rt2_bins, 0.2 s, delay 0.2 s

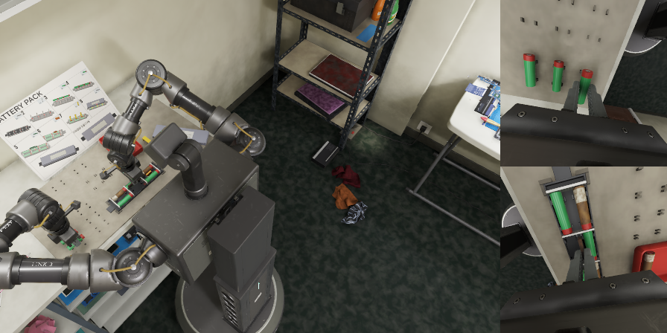R 430 5 917, 9 0 -100, 100 -3 9, 5. L 411 303 917, 0 0 -100, -100 4 0, 17. Base. Camera -391 322 2172, 33 -43 -84, -79 -61 0

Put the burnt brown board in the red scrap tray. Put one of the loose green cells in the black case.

0 160 116 131 127 130 125 254 129 93 130 128 128 128 227 128 128 128
